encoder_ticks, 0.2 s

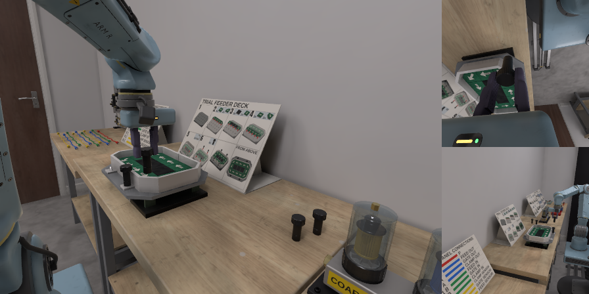R joints -85 -26 -46 126 -45 88 -70, 298 73 182, 0 -1 -100, -100 -2 0, 26. Torso joints 381. Base. Camera 124 -380 315, 64 73 -26, 75 -66 2
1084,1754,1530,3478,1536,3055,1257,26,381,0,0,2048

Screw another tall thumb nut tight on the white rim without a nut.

960,1799,1495,3431,1564,3052,1091,0,381,0,0,2048
